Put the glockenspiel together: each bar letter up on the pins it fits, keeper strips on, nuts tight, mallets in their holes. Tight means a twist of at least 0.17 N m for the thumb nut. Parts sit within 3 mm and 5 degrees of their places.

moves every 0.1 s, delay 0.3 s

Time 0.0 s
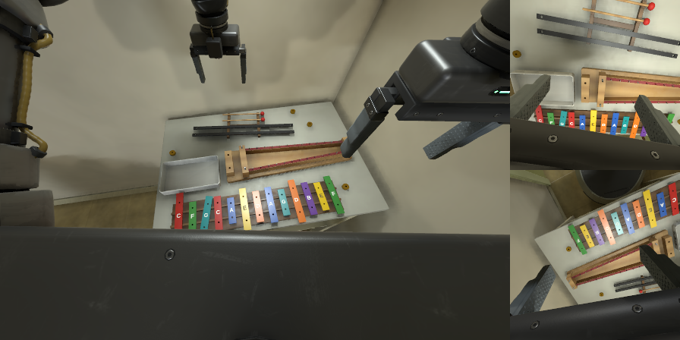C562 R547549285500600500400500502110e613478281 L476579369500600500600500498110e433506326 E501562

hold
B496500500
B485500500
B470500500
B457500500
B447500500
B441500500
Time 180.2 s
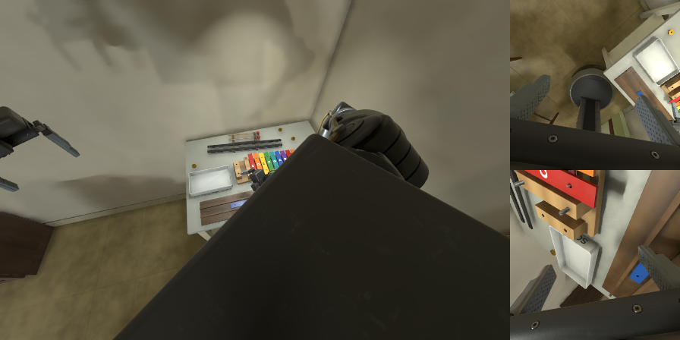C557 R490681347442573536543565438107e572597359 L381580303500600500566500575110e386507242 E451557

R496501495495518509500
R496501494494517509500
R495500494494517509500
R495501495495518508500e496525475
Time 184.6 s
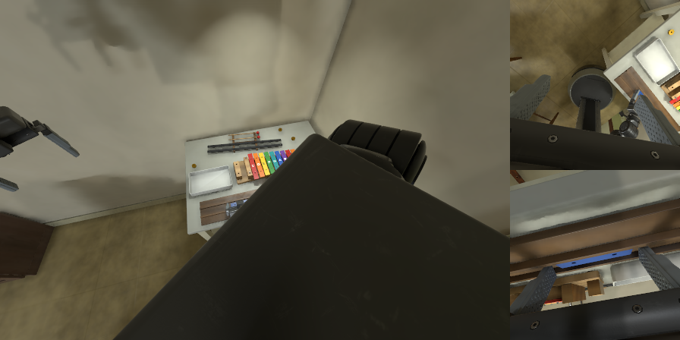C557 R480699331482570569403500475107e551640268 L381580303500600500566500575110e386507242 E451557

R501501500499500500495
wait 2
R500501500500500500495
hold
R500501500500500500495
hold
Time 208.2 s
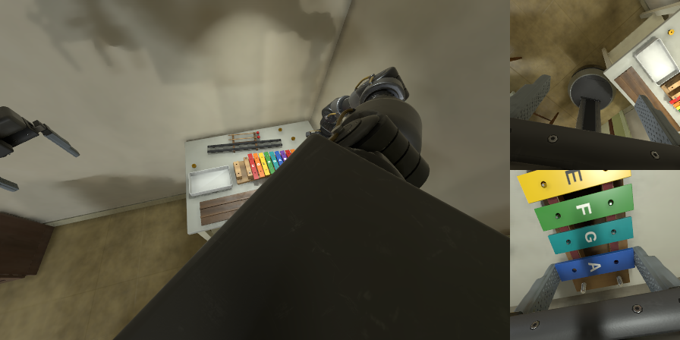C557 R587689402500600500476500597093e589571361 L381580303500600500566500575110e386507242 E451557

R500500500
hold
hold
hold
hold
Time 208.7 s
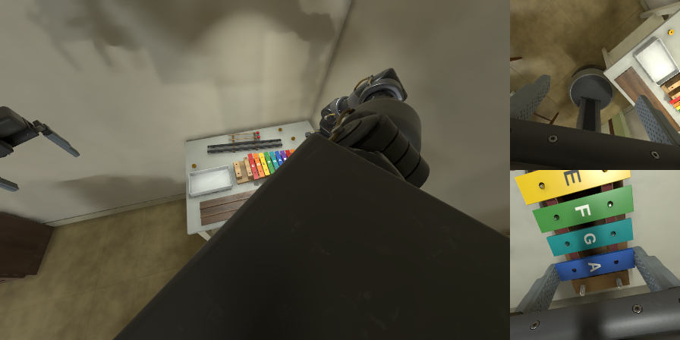C557 R587690402500600500476500597093e588572362 L381580303500600500566500575110e386507242 E451557

R500500500
hold
R500502500
R500503500
R499504500
R499503500
R499502500
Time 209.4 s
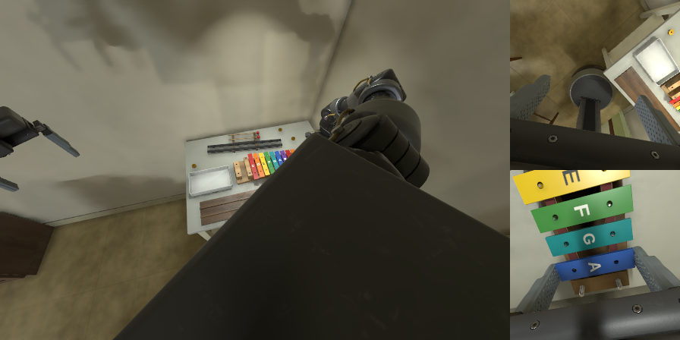C557 R587691402500600500476500597093e588572362 L381580303500600500566500575110e386507242 E451557

hold
R500500500
hold
hold
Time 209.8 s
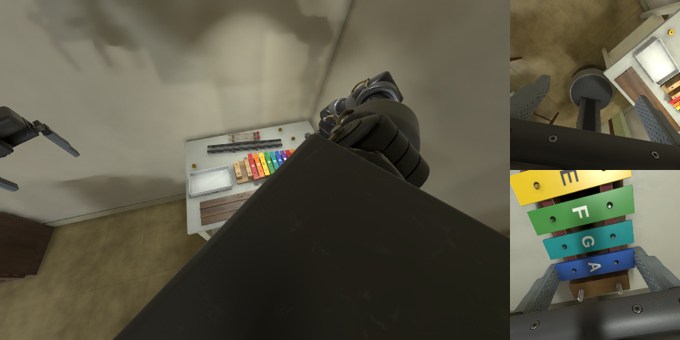C557 R587692402500600500476501597093e587574362 L381580303500600500566500575110e386507242 E451557

R500500500500500500514
hold
hold
hold
hold
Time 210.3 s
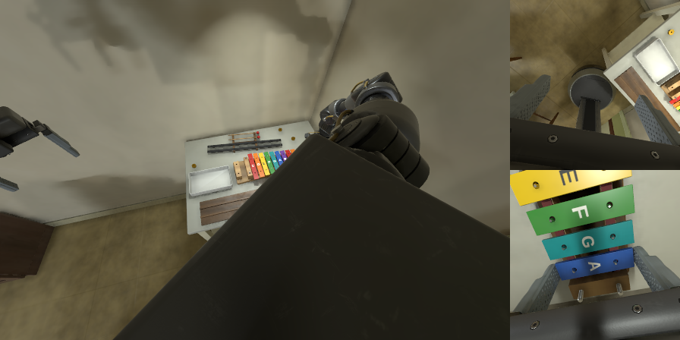C557 R587692402500600500476501597102e587574362 L381580303500600500566500575110e386507242 E451557

hold
R500497500
R500493500
R500487500
R499482499
R492478497
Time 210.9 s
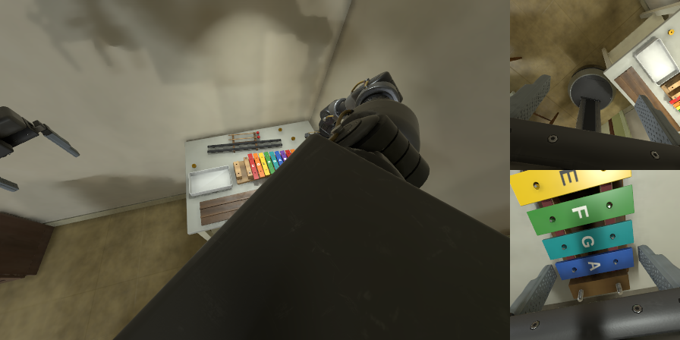C557 R587692402500600500476501597107e587574362 L381580303500600500566500575110e386507242 E451557

R485476496
R479479494
R475484493
R476488493
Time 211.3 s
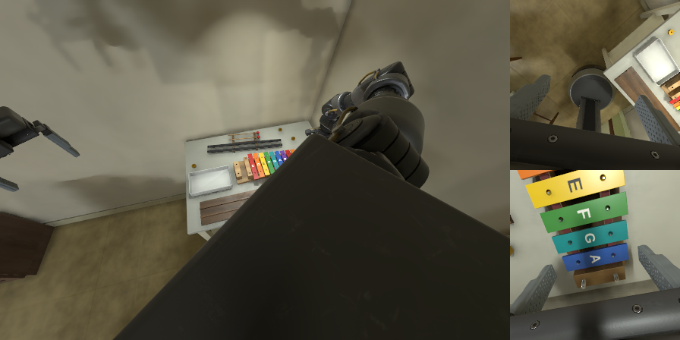C557 R585684402500600500476500597107e590568362 L381580303500600500566500575110e386507242 E451557

R481490495
R487493497
R492496498
R496498499
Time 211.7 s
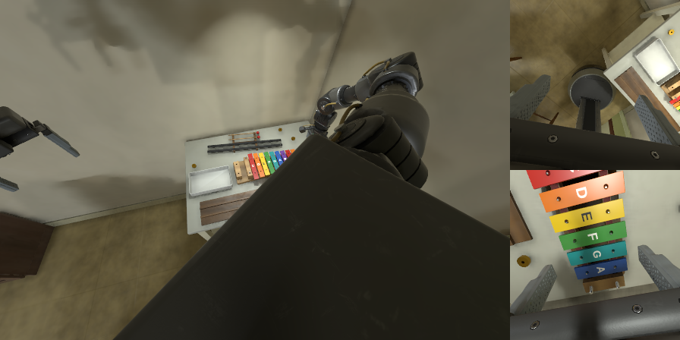C557 R576678399500600500476500597107e592562362 L381580303500600500566500575110e386507242 E451557

hold
hold
hold
B504500500
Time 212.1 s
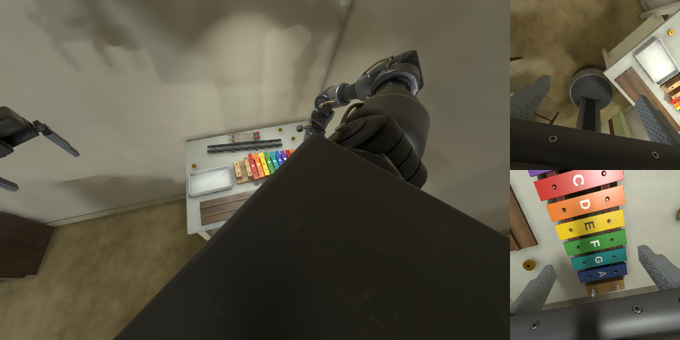C557 R573676399500600500476500597107e592561362 L381580303500600500566500575110e386507242 E451557

B516500500
B532500501
B545500502
B553500502
B552500501
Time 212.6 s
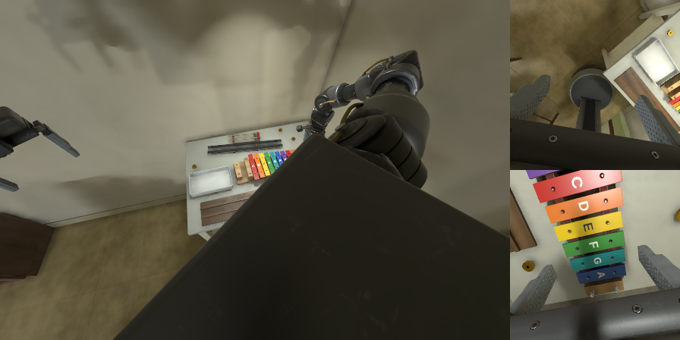C557 R572676399500600500476500597107e591561363 L381580303500600500566500575110e385507243 E451557

R499500500 B545500501
B533500501
B517500501
hold
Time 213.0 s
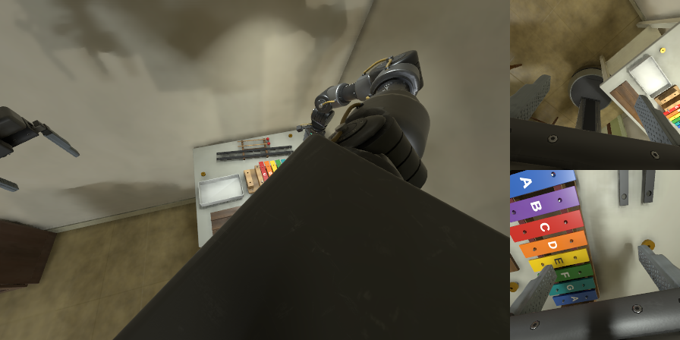C558 R573676398501600499476501597107e594561360 L381581302500600500566500575110e388507241 E451557

hold
hold
hold
hold
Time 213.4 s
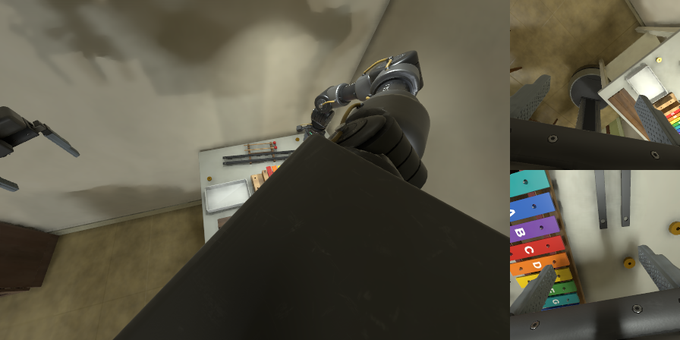C557 R573676398501600499476501597107e593561361 L381581302500600500566500575110e387507241 E451557

hold
hold
hold
hold
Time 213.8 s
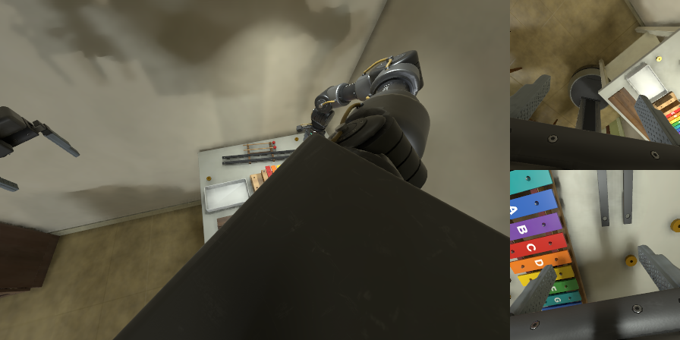C557 R573676398500600499476501597107e592561361 L381580303500600500566500575110e386507242 E451557

hold
R497501500
R494501500
R489501500500501500500
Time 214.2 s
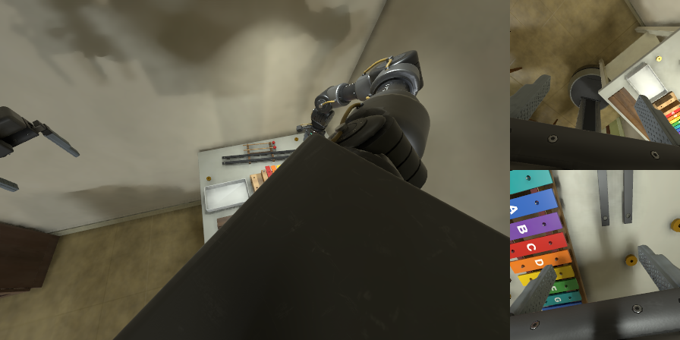C557 R572676399500600500476500597107e592561362 L381580303500600500566500575110e386507242 E451557

R484500499500501500495
R476501499500501500500
R470502499500501500500
R463503499500502500500
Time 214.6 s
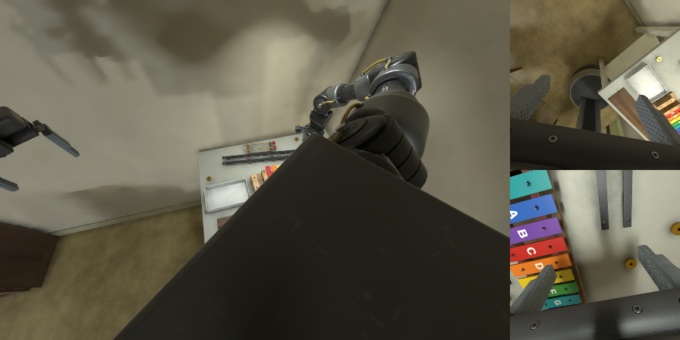C557 R570677398500600499477501597107e592562362 L381580303500600500566500575110e386507242 E451557

R458503499500503500495
R453504498
R450505497500502500495
R448504497500503500500
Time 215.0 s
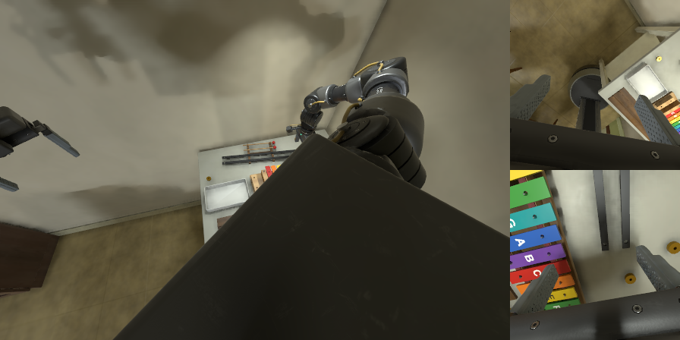C557 R559677398500600499479501598102e587566364 L381580303500600500566500575110e386507242 E451557

R447503498501503500495
R446504498501503500500
R448505498500503500495
R451507498
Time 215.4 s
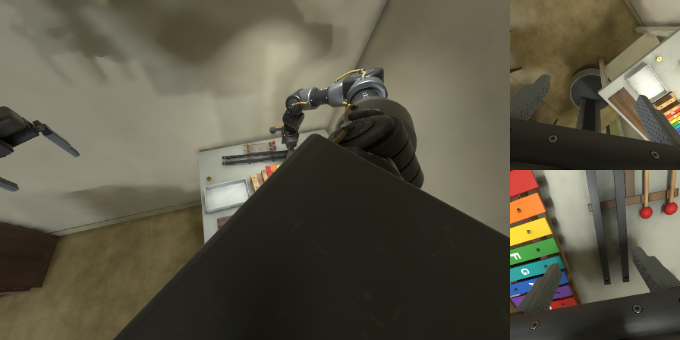C557 R538679397500600499483501598092e577573367 L381580303500600500566500575110e386507242 E451557

R457510499500502500495
R472518499
R485524499500501500495
R496525499
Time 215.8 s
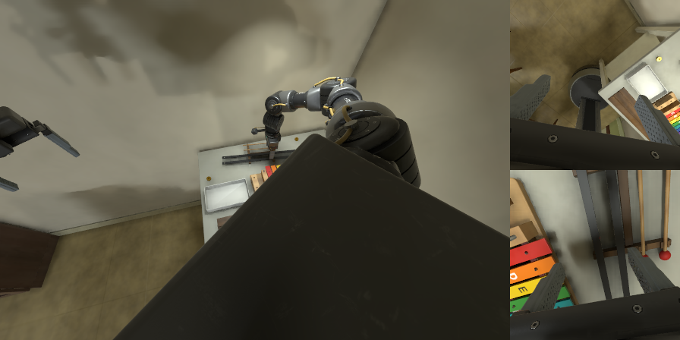C557 R519681397500600500486500599082e562581370 L381580303500600500566500575110e386507242 E451557

R499521500501500500495
R500515500501500500500
R500508500501500500495
R500503499500500500500
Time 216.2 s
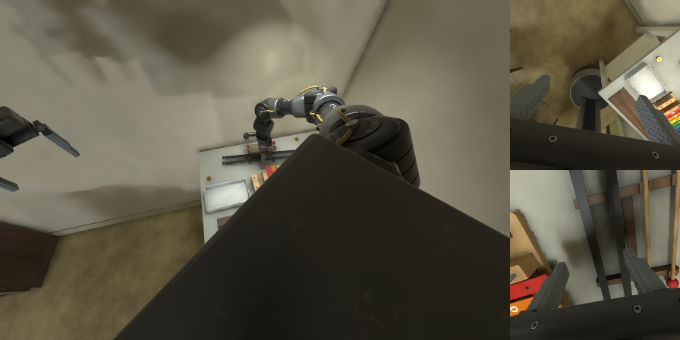C557 R509690396500600499488501599072e553588370 L381580303500600500566500575110e387507242 E451557

R500501500500500500495
hold
R501500500500500500495
hold
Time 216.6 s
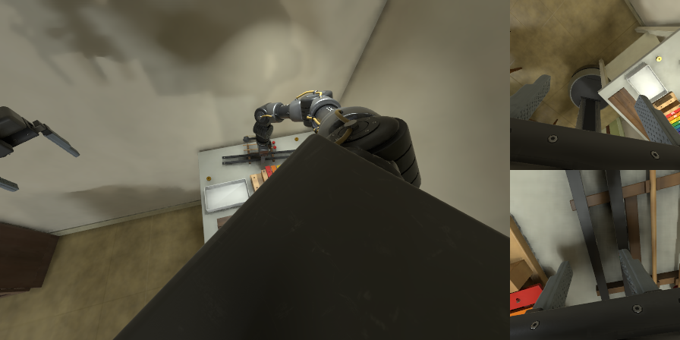C557 R509694396500600500488500599062e551590369 L381580303500600500566500575110e386507242 E451557

R500500500500500500495
hold
R500499500500500500495
hold
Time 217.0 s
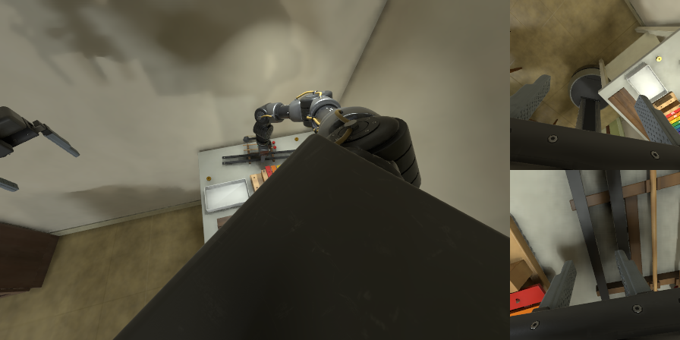C557 R509694396500600500488500599052e551590369 L381580303500600500566500575110e386507242 E451557

R500500500500500500495
R500500499
R500500499500500500495
hold
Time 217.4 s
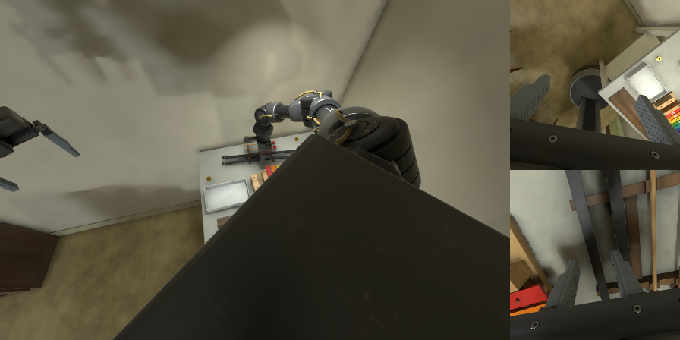C557 R509694397500600500488500599042e551590369 L381580303500600500566500575110e386507242 E451557

R500500500500500500496
R500501500
R500502500
R500505500
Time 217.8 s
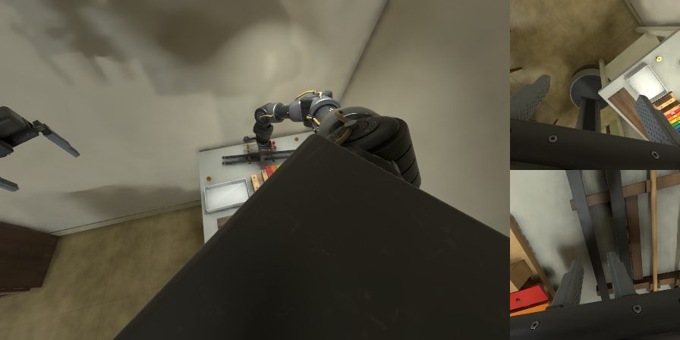C557 R509694396500600500488500599032e551590369 L381580303500600500566500575110e386507242 E451557

R500507500
R500509500
R500509500
R500508500
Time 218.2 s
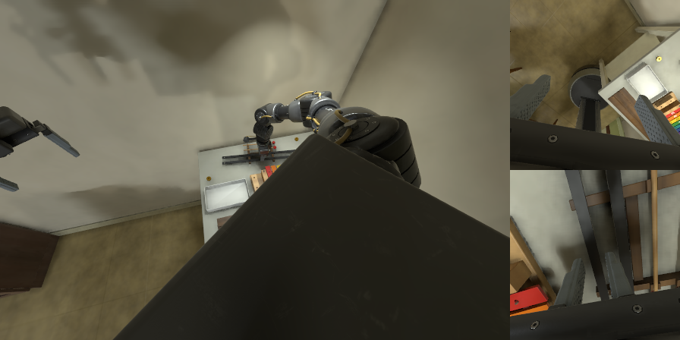C557 R509695397500600500488500599028e550591368 L381580303500600500566500575110e386507242 E451557

R500505500
R499503500
hold
R500500500
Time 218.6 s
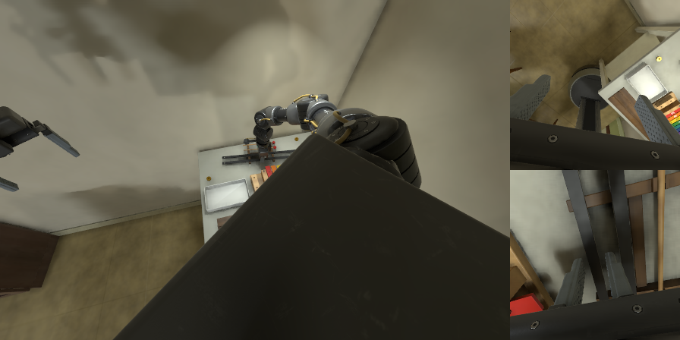C557 R509699397500600500488500599028e548593368 L381580303500600500566500575110e386507242 E451557

hold
hold
R500500500500500500493
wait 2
R500499499501500500493
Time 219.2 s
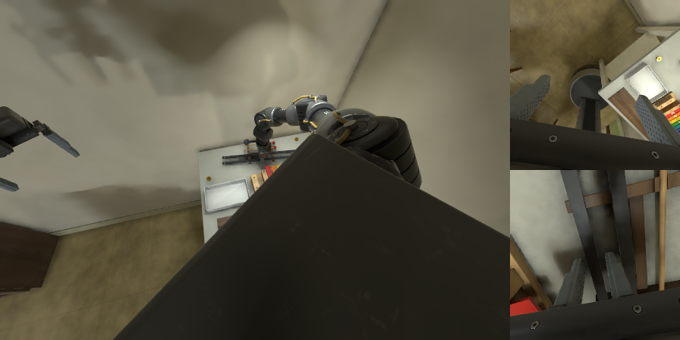C557 R509700397500600500488500599028e548593367 L381580303500600500566500575110e386507242 E451557

hold
R500500500500500500495
hold
R500500500500500500495
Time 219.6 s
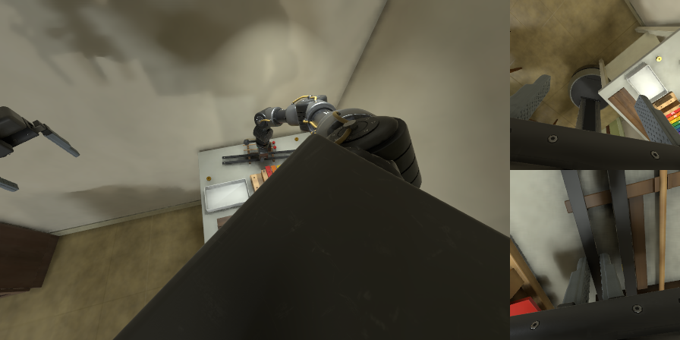C557 R509700397500600500488500599014e548593367 L381580303500600500566500575110e386507242 E451557

hold
hold
hold
hold
R500499499
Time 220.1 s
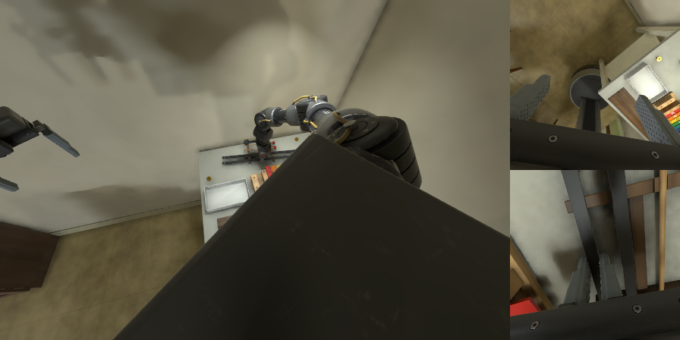C557 R509700397500600500488500599013e548593367 L381580303500600500566500575110e386507242 E451557

hold
R500498500
R500497500
R500496500
R500496500
R500496501
R500495501
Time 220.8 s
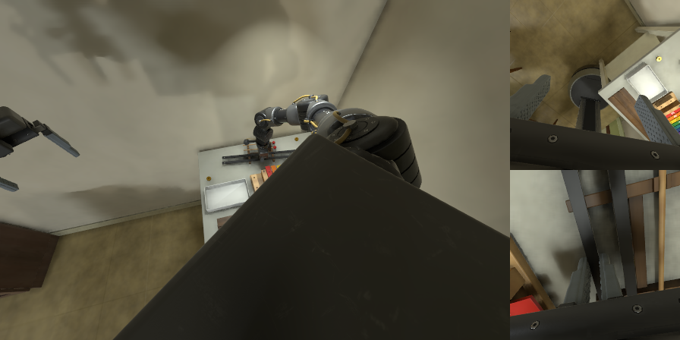C557 R509699396500600500488500599013e549593367 L381580303500600500566500575110e386507242 E451557

R500494500
R500493499
R500493499
R500492499
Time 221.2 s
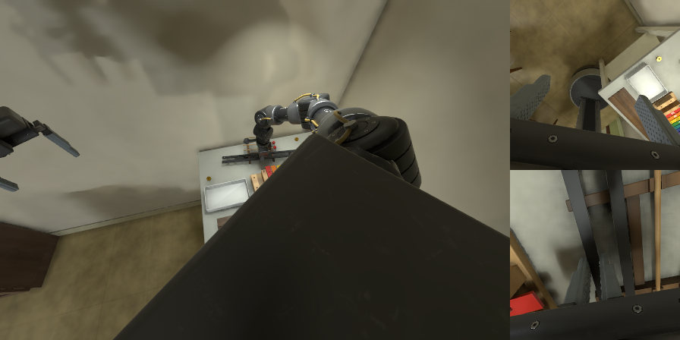C557 R509697397500600500488500599013e549592368 L381580303500600500566500575110e386507242 E451557

R500490499
R500486500
R500482500
R501480499
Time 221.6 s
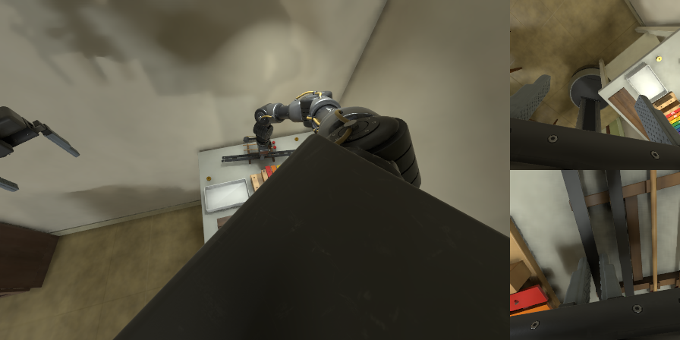C557 R509694396500600500488500599013e551590369 L381580303500600500566500575110e386507242 E451557

R503478497
R507478495
R516483490499499500500
R524491485499498500500
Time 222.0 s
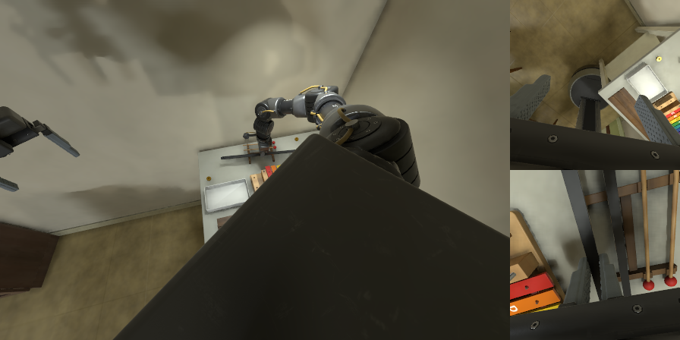C557 R509687396500600501488499599013e554587370 L381580303500600500566500575110e386507242 E451557

R529497483499497500500
R529499483
R528499483500498500500
R527499482500497500500
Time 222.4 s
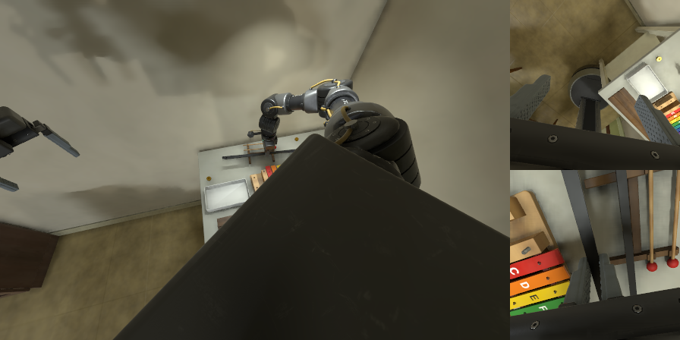C557 R517681392500600500486500599013e563582370 L381580303500600500566500575110e386507242 E451557

R528499482
R528500482500498500500
R529500482500498501500
R528501482499497501500
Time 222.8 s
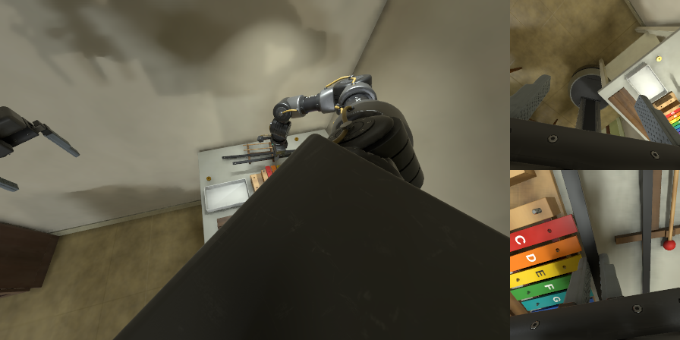C557 R528681385500600500482500598013e574577368 L381580303500600500566500575110e386507242 E451557

R529500482499497500500
R528500482
R529500484500498500500
R529500484500497500500
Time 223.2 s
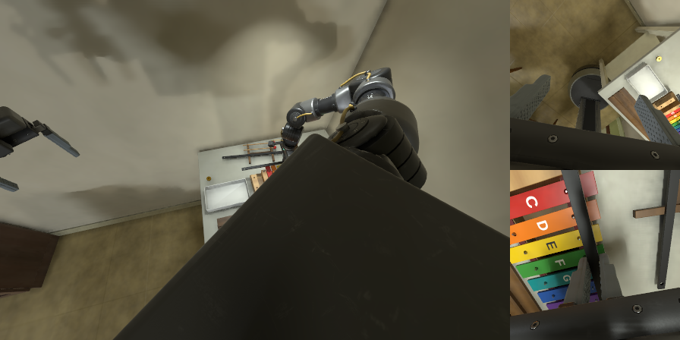C557 R540681377500600500479500598013e583572365 L381580303500600500566500575110e386507242 E451557

R529500484500497500500
R528500483500498500500
R527500484500498500500
R525499485500498500500
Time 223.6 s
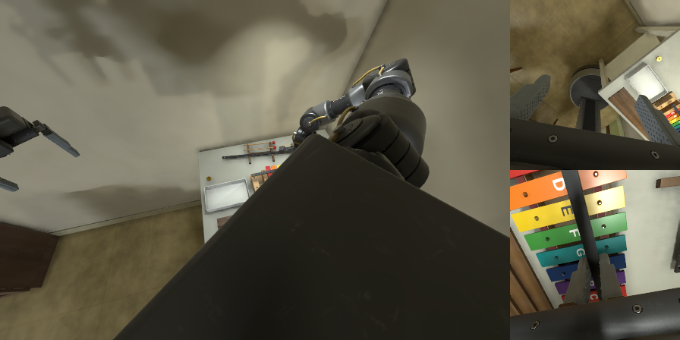C557 R552681371500600500475500597013e591566362 L381580303500600500566500575110e386507242 E451557

R522499486500498500500
R519499488
R515500491500499500500
R510502494
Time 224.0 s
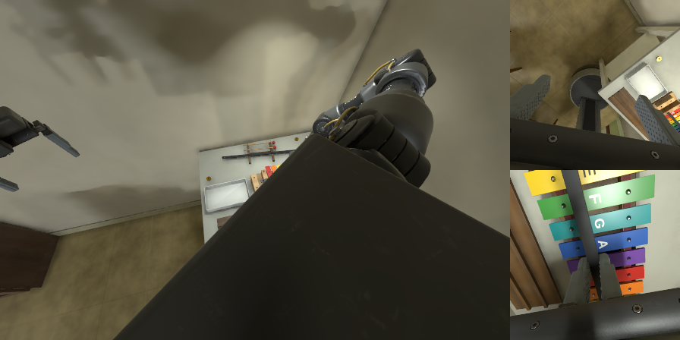C557 R563681364500600500473500596013e596560359 L381580303500600500566500575110e386507242 E451557

R505504496
R502504499
R500503500
R500503500
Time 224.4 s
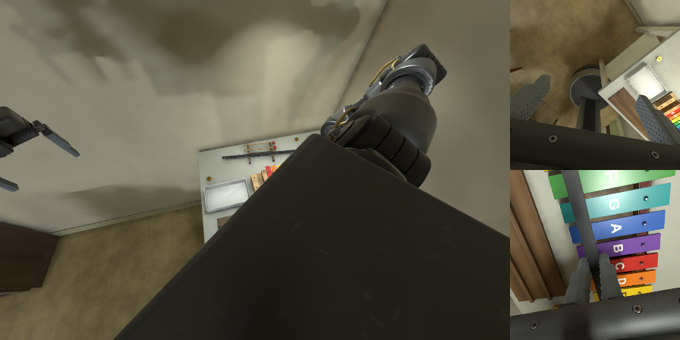C557 R568682361500600500471500596013e598557358 L381580303500600500566500575110e386507242 E451557

hold
R500502499
hold
R500502499
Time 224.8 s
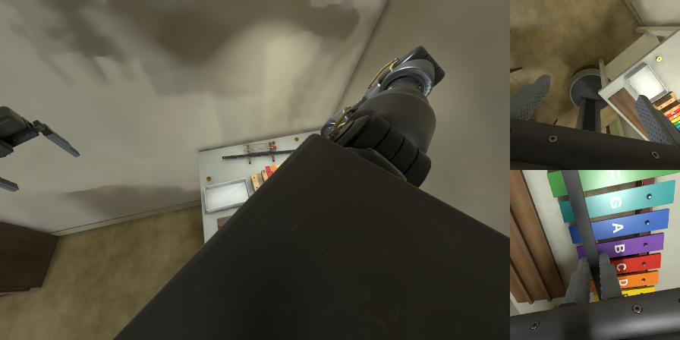C557 R568683361500600500471500596013e597558358 L381580303500600500566500575110e386507242 E451557

hold
hold
hold
R500500501500499500500
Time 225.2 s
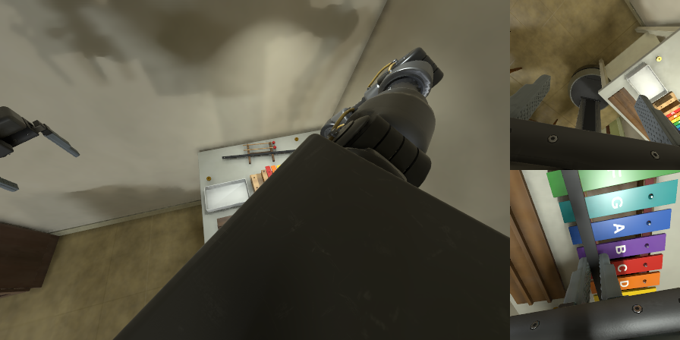C557 R568684361500600500471500596013e597558358 L381580303500600500566500575110e386507242 E451557

R500501501
R499502501
hold
R500501500
hold
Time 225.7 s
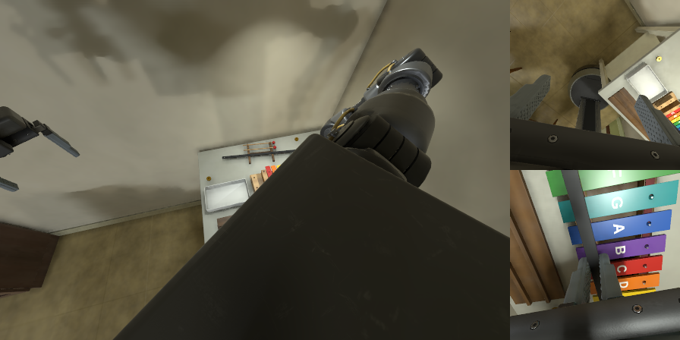C557 R568685361500600500471500596013e597559358 L381580303500600500566500575110e386507242 E451557

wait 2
R500500499
R500501499
R500502499
R500502500
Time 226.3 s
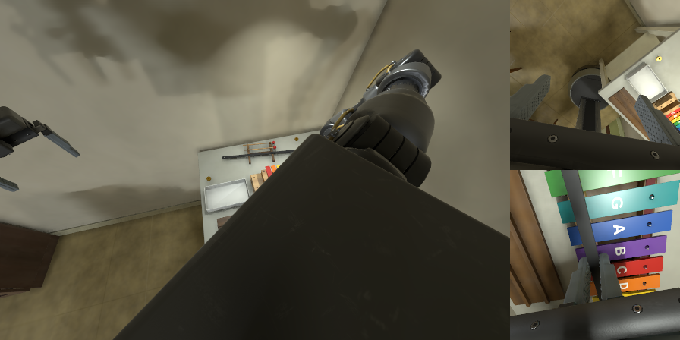C557 R568685361500600500471500596013e597559358 L381580303500600500566500575110e386507242 E451557

R500502500
hold
R500502499
hold
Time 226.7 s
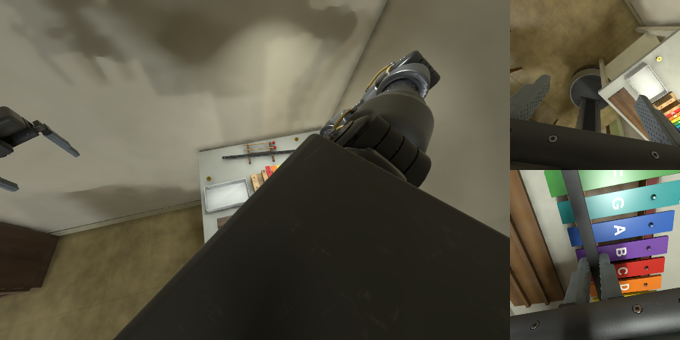C557 R568686361500600500471500596013e597560358 L381580303500600500566500575110e386507242 E451557

hold
hold
R499501500
R499502500
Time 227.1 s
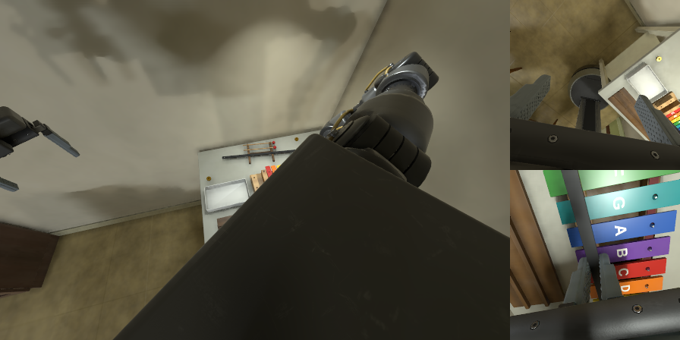C557 R568687361500600500471500596013e597561358 L381580303500600500566500575110e386507242 E451557

R500503500
R500503501
R500503500
R500502500
R501502500
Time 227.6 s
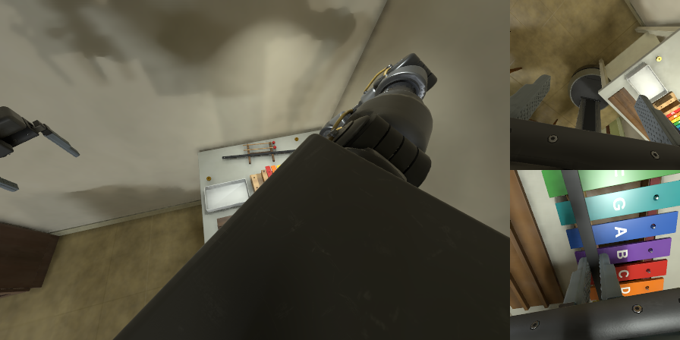C557 R568688361500600500471500596013e596562359 L381580303500600500566500575110e386507242 E451557

R500503501
R500502500
hold
hold
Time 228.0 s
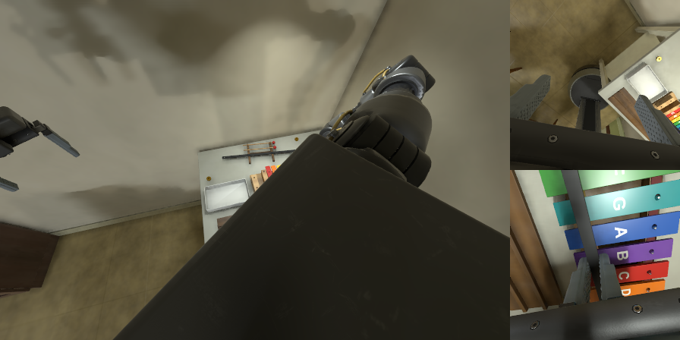C557 R568689361500600500471500596013e596563359 L381580303500600500566500575110e386507242 E451557

R500500500500500500515
hold
hold
hold
hold
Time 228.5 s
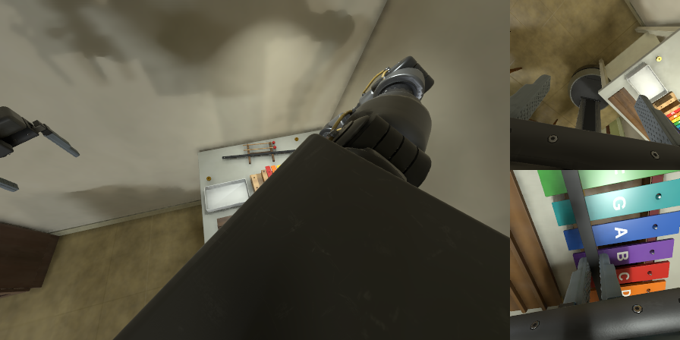C557 R568689361500600500471500596013e596563359 L381580303500600500566500575110e386507242 E451557

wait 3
R500497499
R499494499
R499489500
R498485501
R494482505500501500500
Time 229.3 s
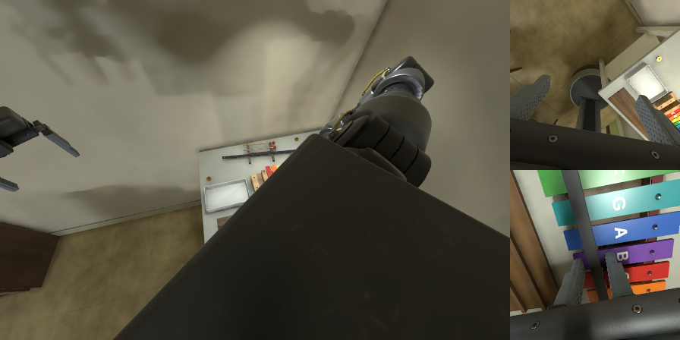C557 R568689361500600500471500596028e596563359 L381580303500600500566500575110e386507242 E451557

R487483509
R478489517500502500500
R470496523500503500500
R464500527500503500500
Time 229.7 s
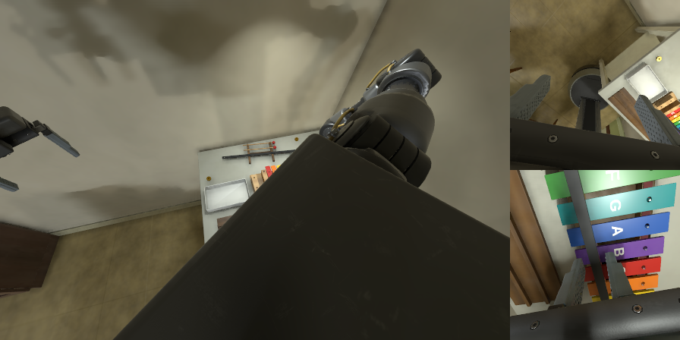C557 R567684362500600500471500596028e597559359 L381580303500600500566500575110e386507242 E451557

R460501529500503500500
R460501529500503500500
R459501530500504500500e472523512
R460501529500504500500
